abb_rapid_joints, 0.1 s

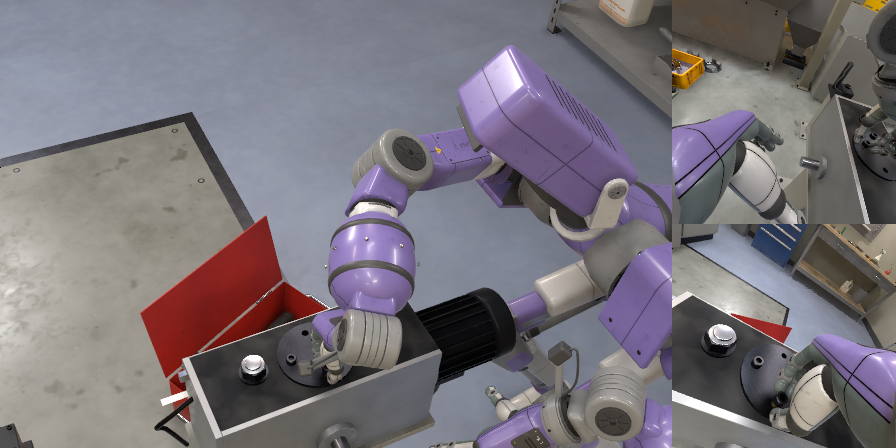R joints 158 -5 -110 63 106 -116 159, 611 -2 646, 0 1 -100, -16 -99 -1, 19, tips 15 30 124, 23 64 125, 6 64 125, -10 40 66. L joints 58 71 11 144 80 -75 96, 489 177 676, 7 -74 -67, -91 -33 27, 96, tips 15 12 123, 21 -106 124, 4 -106 125, -13 -107 122. Torso joints 5. Camera 959 648 1690, -33 -62 -71, -90 43 4
T_ROB_R: MoveAbsJ [157.8,-5.0,-110.1,62.7,105.8,-115.8,159.5], vmax, fine, tool0;
T_ROB_R: g_MoveTo 19.2;
T_ROB_R: Set_thumb [14.7,29.8,123.9];
T_ROB_R: Set_index [23.5,63.6,124.9];
T_ROB_R: Set_middle [6.3,64.3,125.5];
T_ROB_R: Set_ring [-9.9,40.0,66.0];
T_ROB_L: MoveAbsJ [58.5,71.3,10.7,144.1,80.4,-74.6,95.5], vmax, fine, tool0;
T_ROB_L: g_MoveTo 96.0;
T_ROB_L: Set_thumb [15.0,12.0,123.1];
T_ROB_L: Set_index [21.1,-105.6,124.2];
T_ROB_L: Set_middle [3.9,-106.2,125.3];
T_ROB_L: Set_ring [-12.6,-106.9,121.5];
Set_torso [4.9];

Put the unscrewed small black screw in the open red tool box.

T_ROB_R: MoveAbsJ [157.8,-4.8,-110.0,63.0,105.7,-115.7,159.4], vmax, fine, tool0;
T_ROB_R: g_MoveTo 17.9;
T_ROB_R: Set_thumb [14.7,31.7,124.5];
T_ROB_R: Set_index [23.5,62.2,125.4];
T_ROB_R: Set_middle [6.3,61.8,125.5];
T_ROB_R: Set_ring [-9.9,40.0,66.1];
